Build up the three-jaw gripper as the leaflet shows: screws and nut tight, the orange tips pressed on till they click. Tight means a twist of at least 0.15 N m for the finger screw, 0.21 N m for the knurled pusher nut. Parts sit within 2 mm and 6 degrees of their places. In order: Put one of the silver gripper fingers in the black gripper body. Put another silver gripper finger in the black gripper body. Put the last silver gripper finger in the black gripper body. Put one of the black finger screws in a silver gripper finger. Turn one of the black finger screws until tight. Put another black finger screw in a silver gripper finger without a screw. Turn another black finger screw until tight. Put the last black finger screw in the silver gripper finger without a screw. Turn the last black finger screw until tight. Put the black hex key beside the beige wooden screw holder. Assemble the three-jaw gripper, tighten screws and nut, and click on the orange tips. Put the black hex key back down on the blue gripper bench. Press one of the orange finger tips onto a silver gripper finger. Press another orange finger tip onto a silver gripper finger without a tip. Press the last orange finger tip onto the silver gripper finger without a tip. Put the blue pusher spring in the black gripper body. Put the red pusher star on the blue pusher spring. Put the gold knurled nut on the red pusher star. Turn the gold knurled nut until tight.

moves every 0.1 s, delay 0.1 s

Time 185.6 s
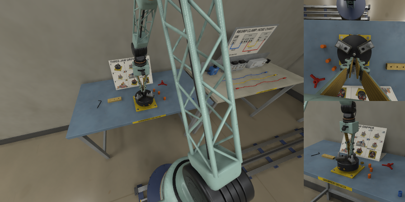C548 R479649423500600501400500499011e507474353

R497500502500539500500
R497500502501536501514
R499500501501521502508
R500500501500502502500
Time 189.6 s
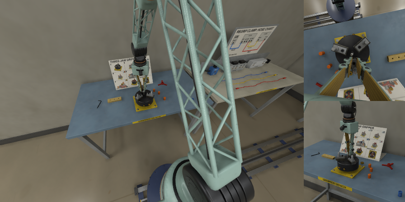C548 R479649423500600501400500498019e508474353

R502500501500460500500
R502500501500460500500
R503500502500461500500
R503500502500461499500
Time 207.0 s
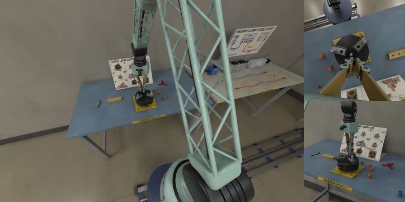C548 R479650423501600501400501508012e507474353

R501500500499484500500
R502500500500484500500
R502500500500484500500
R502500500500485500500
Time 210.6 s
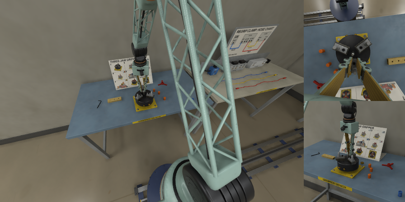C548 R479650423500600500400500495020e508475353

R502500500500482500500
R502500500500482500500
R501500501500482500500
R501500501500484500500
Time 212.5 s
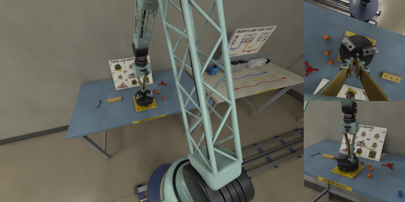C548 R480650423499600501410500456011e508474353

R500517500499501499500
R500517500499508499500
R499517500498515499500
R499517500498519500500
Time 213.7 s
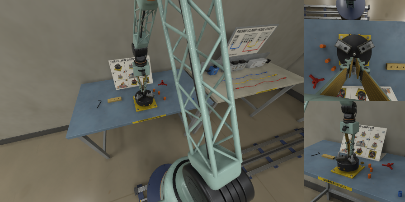C548 R479650423500600500401500484012e508475353

hold
hold
R500498500
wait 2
R500498499500502500500
R500499499500504500500
R500499499500504500500
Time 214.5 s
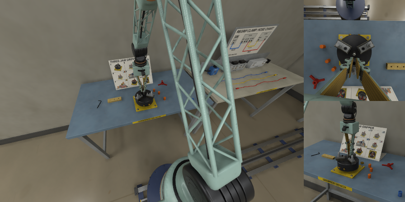C548 R479650423500600500401500485012e508475353

hold
hold
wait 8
R500496500
R500494500
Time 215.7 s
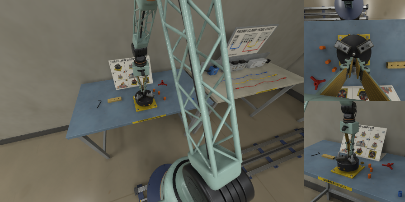C548 R479650423500600501401500488012e508475353

hold
hold
hold
R500500500500500500500
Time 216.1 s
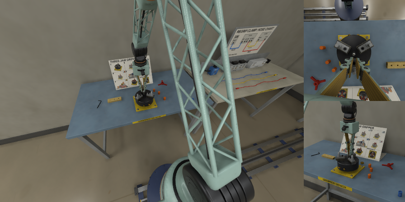C548 R479650423500600500401500488012e508474353

hold
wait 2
R500500500500500500514
R500498500500500500507
R500496500
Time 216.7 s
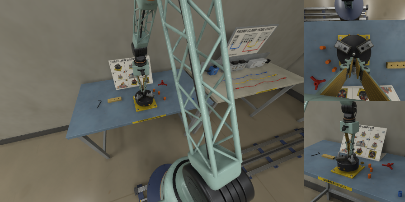C548 R479650423500600500401500488012e508474353

hold
hold
hold
hold
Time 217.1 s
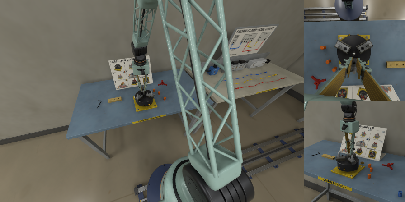C548 R479649423500600500401500488019e508474352

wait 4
R500501500
hold
hold
hold
R500495500
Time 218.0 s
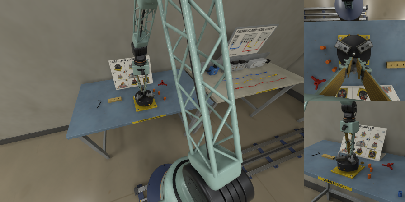C548 R479649423500600500401500488019e508474353

R499491500
R496485499
R490481499498501500505
R479478498496502500500
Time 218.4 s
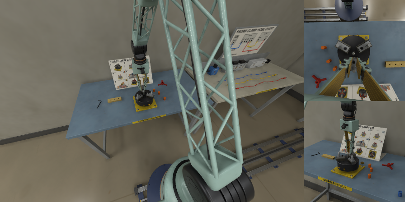C548 R478645423500600500401500488019e508472350

R469480497494502501500
R458488496492502501500
R449497495491503501500
R443508495490503501500
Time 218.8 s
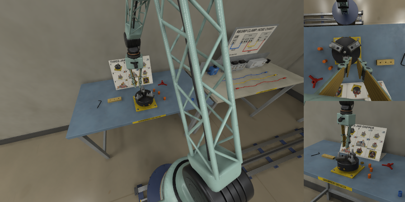C548 R463637421500600491400499492024e500475350

R441515494490503501500
R441520494490503501500
R441523493489503502500
R441524494489504503500
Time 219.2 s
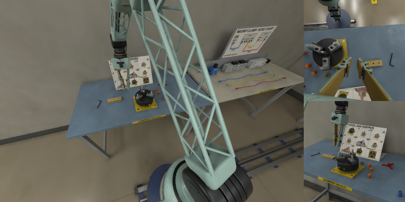C548 R440642419500598479400499496024e488486357

R441524494490504502500
R441524494490504502500
R440524494490504502500
R441525494490504503500
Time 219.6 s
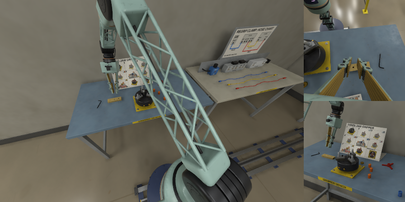C548 R412653416499593462400500502024e467512368

R442524493490504503500
R445524494490504502500
R449523495491503502500
R459521495493503503500
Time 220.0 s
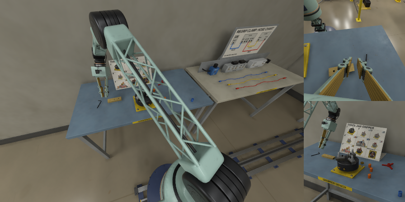C548 R390661413498587451400501506024e456532373

R470519496494503503500
R482516498
R489515499498502502500
R496511499
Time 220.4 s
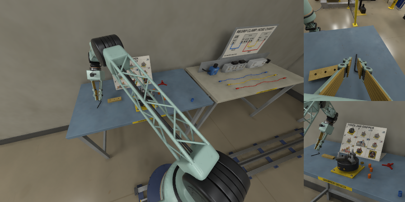C548 R376669411497583444400502508024e448551376

R499510501
R500506500
R499503500
R500501500
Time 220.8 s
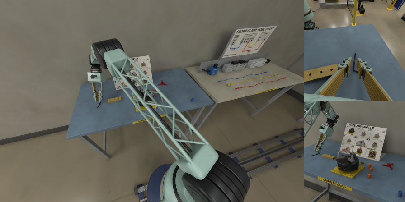C548 R375673411495582443400501509024e447554377

hold
hold
hold
R500502500500500500491
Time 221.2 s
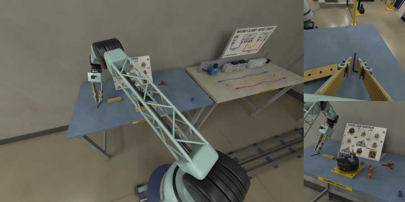C548 R375673411495582443400500509024e448554377

R500505499
R500509499
R500511499
R499511499500501500500
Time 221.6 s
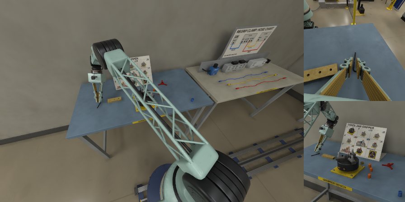C548 R375676411495582443400500509015e447556378

R499509499
R500506500
hold
hold
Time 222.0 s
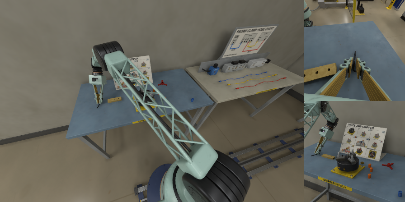C548 R375679411495582443400500510015e447557378

hold
hold
R500501500500500500493
R500501500500500500493
R500501500500500500493
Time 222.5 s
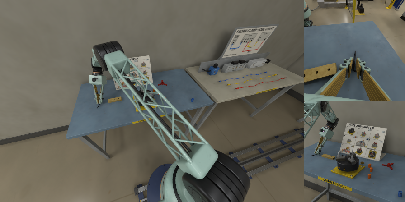C548 R375679411494582443400500510015e447557378

R500501500500500500490
hold
hold
hold
hold
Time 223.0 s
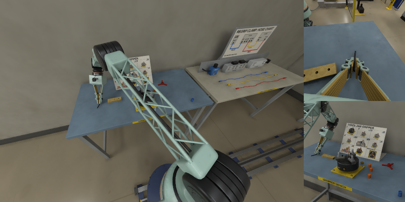C548 R375679411494582443400500510006e447557378

R500498500
R500495500
R500491500
R500488500
R500489500
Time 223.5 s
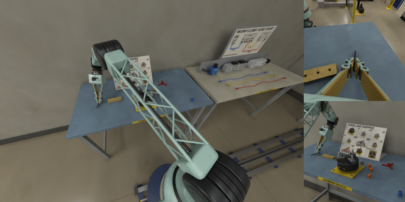C548 R375677411494582443401500510006e447556378

R500492500
hold
hold
hold
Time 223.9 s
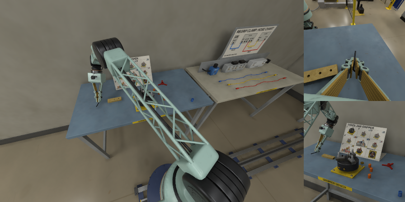C548 R375674411494582443400500510006e448553377

R500498501
R500495501
R502491500503500498500
R503488500506501496500
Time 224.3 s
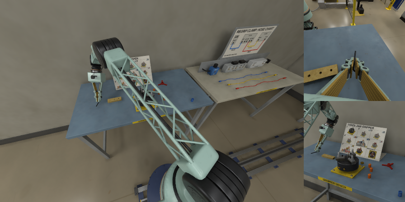C548 R375672411495583444401501510006e448551376

R505485500511502494500
R507484500515503491500
R509483500520504488500
R511485501524505486500
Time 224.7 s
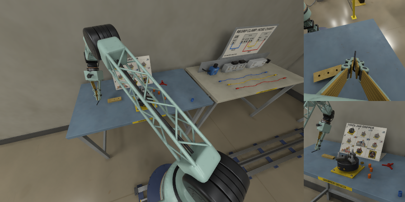C548 R377667411500591458402508516006e448539370

R511487500527505485500
R511489501528505485500
R512490501528505486500
R512491501528506487500
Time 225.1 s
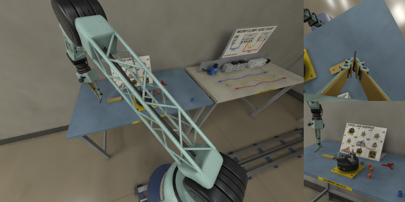C548 R383662412516598492406518530006e444518353

R511493500529506488500
R511495500529505488500
R511498500529505488500
R511499500529505489500
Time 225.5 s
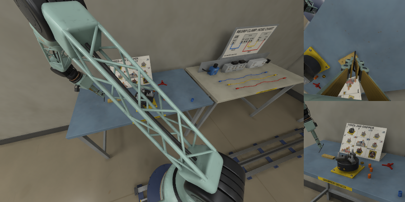C548 R388659412531591528412516546006e438509337

R510500500528505491500
R509501500527504492500
R508504500523503493500
R506507500518502494500
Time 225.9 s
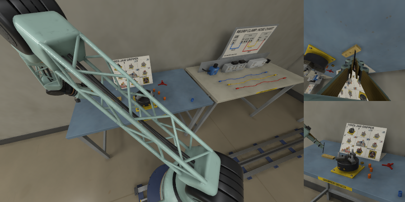C548 R393660412543570557417505556006e428513326

R504507500512502496500
R502508500508501498500
R501507500
R501506500501500499500
